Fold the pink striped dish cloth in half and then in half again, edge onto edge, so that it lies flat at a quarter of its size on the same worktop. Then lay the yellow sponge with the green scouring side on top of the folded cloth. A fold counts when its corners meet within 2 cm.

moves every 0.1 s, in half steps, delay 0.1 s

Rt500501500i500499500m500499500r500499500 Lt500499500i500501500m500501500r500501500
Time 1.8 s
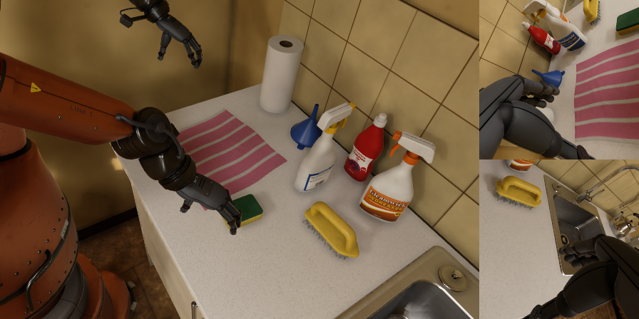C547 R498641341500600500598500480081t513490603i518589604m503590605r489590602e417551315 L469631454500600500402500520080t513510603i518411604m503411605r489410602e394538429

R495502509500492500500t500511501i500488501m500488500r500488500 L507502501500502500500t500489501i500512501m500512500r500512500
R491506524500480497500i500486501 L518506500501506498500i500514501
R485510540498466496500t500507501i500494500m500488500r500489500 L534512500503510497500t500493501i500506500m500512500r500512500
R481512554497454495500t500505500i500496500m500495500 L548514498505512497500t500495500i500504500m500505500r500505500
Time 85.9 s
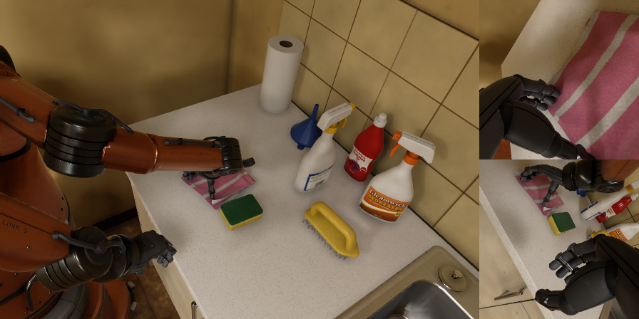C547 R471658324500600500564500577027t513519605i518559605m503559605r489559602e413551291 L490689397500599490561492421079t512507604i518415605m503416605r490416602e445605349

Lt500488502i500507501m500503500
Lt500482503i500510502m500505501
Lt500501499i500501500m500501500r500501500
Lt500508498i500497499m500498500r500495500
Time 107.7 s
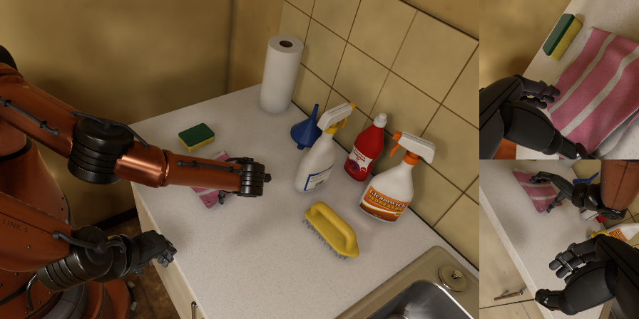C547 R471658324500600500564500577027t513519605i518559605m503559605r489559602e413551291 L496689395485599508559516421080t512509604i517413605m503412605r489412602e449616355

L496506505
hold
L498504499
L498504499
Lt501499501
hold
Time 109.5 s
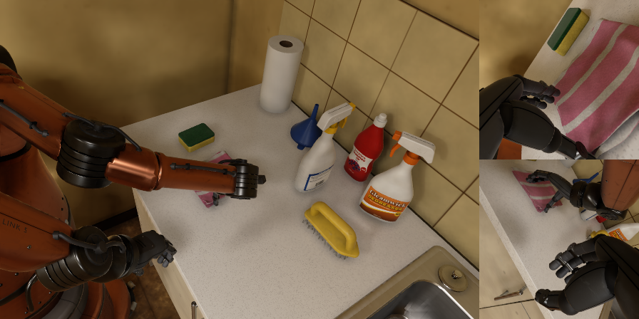C547 R471658324500600500564500577027t513519605i518559605m503559605r489559602e413551291 L493688393485599508559516421080t513508604i517413605m503412605r489412602e446614351

L497508503
L499504502
Lt500499500
hold
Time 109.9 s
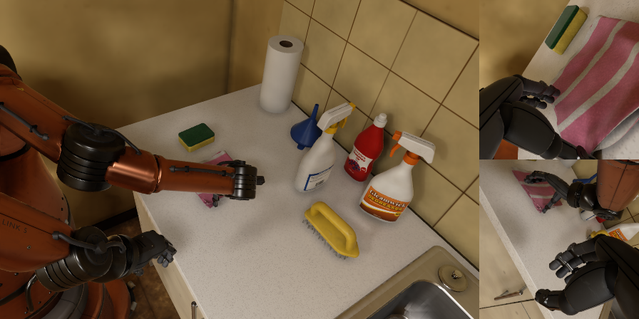C547 R471658324500600500564500577027t513519605i518559605m503559605r489559602e413551291 L492689394485599508559515421080t513510603i517413605m503412605r489412602e446616351

hold
L499490502
L499480502502502501500
L498478499500512500500
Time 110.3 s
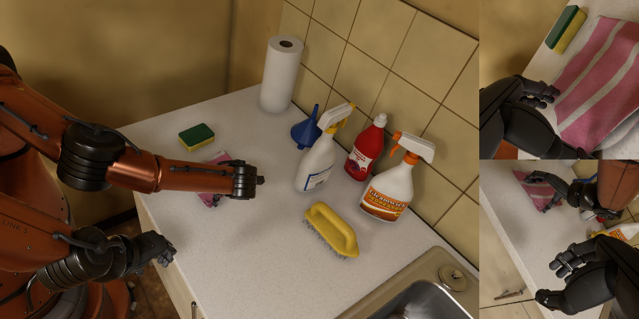C547 R471658324500600500564500577027t513519605i518559605m503559605r489559602e413551291 L492688394485599508559516421080t513509603i517413605m503412605r489412602e446615350

L498480499497526497500
L501478496494538498500
L504476493494548498500
L507478488493552496500
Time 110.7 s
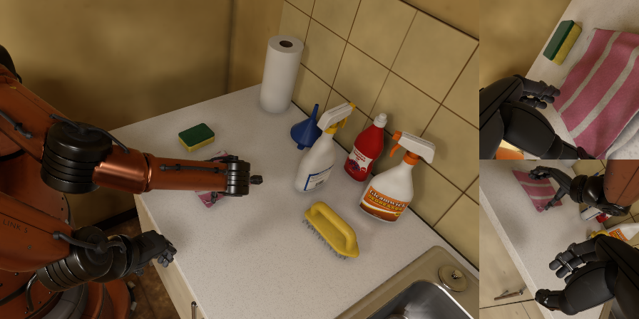C547 R471658324500600500564500577027t513519605i518559605m503559605r489559602e413551291 L493683393488599508540512409080t513509604i517413605m503412605r489412602e440608342

L513484482493554496500
L514488480493554496500
L515490479494552495500
L515494479494552495500e471472479
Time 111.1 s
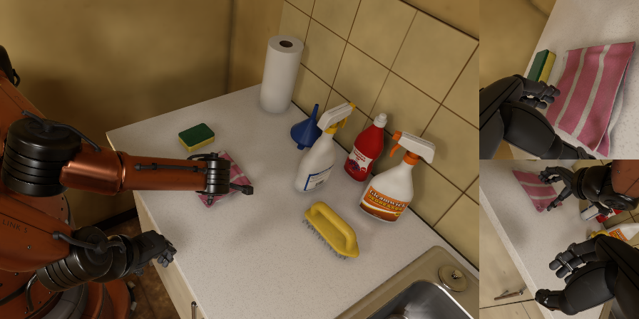C547 R471658324500600500564500577027t513519605i518559605m503559605r489559602e413551291 L495680389494600506501506400080t513509604i517413605m503412605r489412602e432600335

L514498477493552496500
L514500477494552498500
L515500479493550496500
L513500482493544496500
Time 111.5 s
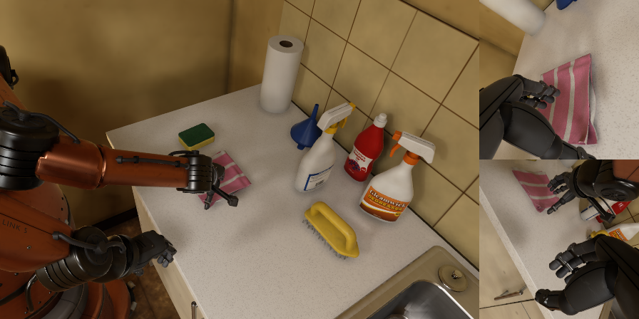C547 R471658324500600500564500577027t513519605i518559605m503559605r489559602e413551291 L499680384498600503463502407080t513509604i517413605m503412605r489412602e429592335

L509500486495532496500
L505500491498516499500
hold
L500500500500500500500
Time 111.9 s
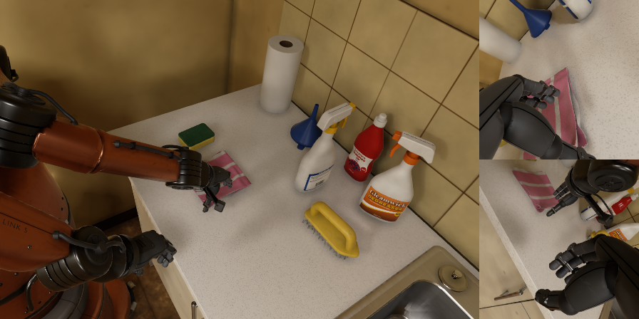C547 R471658324500600500564500577027t513519605i518559605m503559605r489559602e413551291 L501680382500600500445500416080t513509604i517413605m503412605r489412602e430587336

hold
hold
Lm500506500r500501500
Lt500501500i498499499m500525495r500516500
Li496498499m501544478r501543488
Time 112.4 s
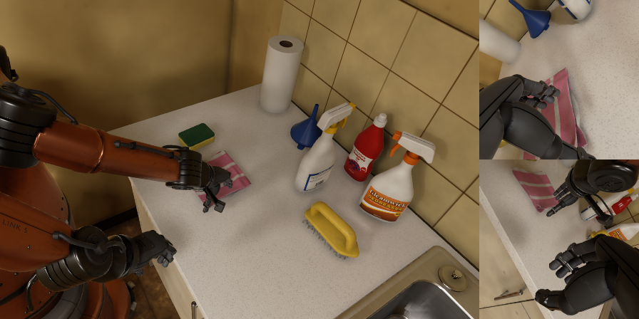C547 R471658324500600500564500577027t513519605i518559605m503559605r489559602e413551291 L501680382500600500445500416080t513509604i517413605m503416605r489413602e430587336

Lt500502500i496498499m502542465r502549467
Lm502525464r502535456
Lr502513466
hold
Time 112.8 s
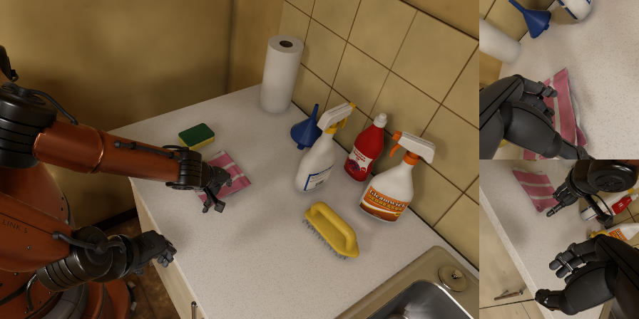C547 R471658324500600500564500577027t513519605i518559605m503559605r489559602e413551291 L501680382500600500445500416061t513510603i513411604m505463568r491466565e430587336

Lm500500497r500500495
L500500500t500491501i500505501
L500506500t500484501i500512501
L500514500t500485501i500516501
